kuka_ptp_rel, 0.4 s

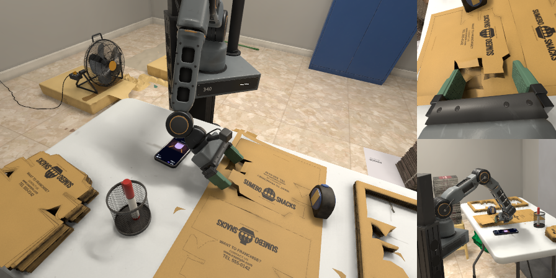R joints 30 55 93 82 54 39, 589 -133 32, 59 59 -56, 71 -71 0, 94. Torso joints 430. Camera 946 -367 514, -68 31 -66, 35 93 7

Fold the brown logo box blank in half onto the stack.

PTP_REL {A1 0.86, A2 0.24, A3 0.10, A4 -0.52, A5 0.41, A6 -0.41}
